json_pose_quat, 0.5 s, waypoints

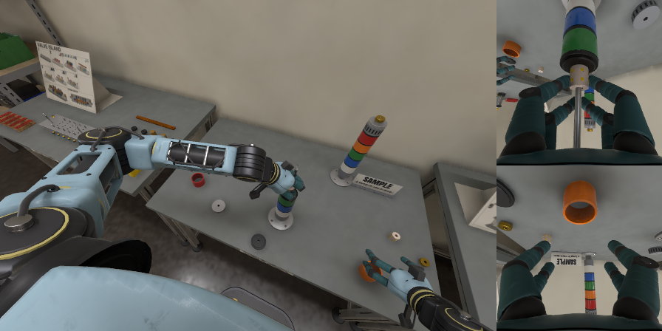R 398 -287 109, 68 14 -72, -20 98 0, 80, tips 19 -48 131, 19 48 131, -19 48 131, -19 -48 131. L 463 31 238, 49 -46 -74, 67 74 -2, 19, tips 18 17 131, 19 -18 131, -19 -6 130, -19 5 130. Base. Camera 122 30 713, 57 26 -78, 41 -91 0
{"right": {"position": [0.398, -0.287, 0.109], "rotation": [0.373, -0.094, 0.922, 0.038], "gripper": 0.080, "thumb": [0.019, -0.048, 0.131], "index": [0.019, 0.048, 0.131], "middle": [-0.019, 0.048, 0.131], "ring": [-0.019, -0.048, 0.131]}, "left": {"position": [0.463, 0.031, 0.238], "rotation": [0.331, 0.333, 0.872, -0.138], "gripper": 0.019, "thumb": [0.018, 0.017, 0.131], "index": [0.019, -0.018, 0.131], "middle": [-0.019, -0.006, 0.130], "ring": [-0.019, 0.005, 0.130]}, "base": [0.000, 0.000, 0.000]}

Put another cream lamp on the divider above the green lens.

{"right": {"thumb": [0.019, -0.049, 0.131], "index": [0.019, 0.049, 0.131], "middle": [-0.019, 0.048, 0.132], "ring": [-0.019, -0.047, 0.132]}, "left": {"position": [0.463, 0.031, 0.236], "gripper": 0.004, "thumb": [0.018, 0.007, 0.128], "index": [0.019, 0.000, 0.123], "middle": [-0.019, 0.009, 0.122], "ring": [-0.019, -0.010, 0.122]}}
